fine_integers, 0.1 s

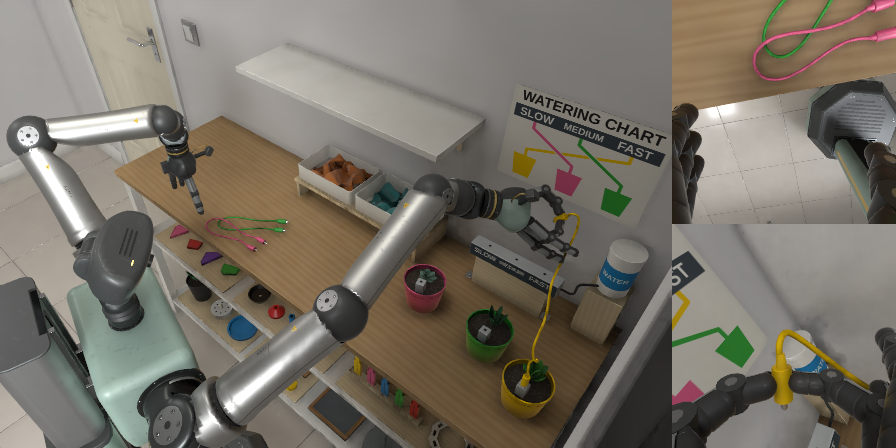R 881 -332 382, 80 -54 -25, -59 -68 -44, 7, tips 0 -14 129, 23 78 145, 0 11 131, -23 78 145. L 327 454 168, 0 0 -100, 0 -100 0, 126, tips 0 76 145, 23 -74 147, 0 -74 147, -23 -74 147. Base. Camera 86 -764 1107, 38 63 -68, 85 -53 -3
88115,-33229,38211,20907,-12230,18765,743,0,-1442,12893,2303,7756,14541,0,1070,13064,-2303,7786,14473,32675,45431,16761,31402,-4,-26,12610,0,7574,14486,2303,-7408,14653,0,-7408,14653,-2303,-7409,14653,0,0,0

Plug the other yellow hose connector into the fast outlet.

90736,-31786,35818,20329,-11956,19796,0,0,-481,12341,2303,7749,14547,0,-457,12098,-2303,7839,14465,32691,45458,16748,31397,-1,-43,12610,0,7574,14486,2303,-7410,14652,0,-7410,14652,-2303,-7410,14652,2,-8,1
